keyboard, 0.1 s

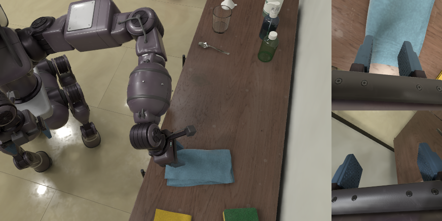R -437 735 358, 0 100 0, 89 0 46, 94. L -3 836 338, 49 87 2, 5 -1 -100, 44. Camera 1691, -4 85 52, 100 5 0

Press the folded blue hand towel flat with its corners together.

L> a2 f6
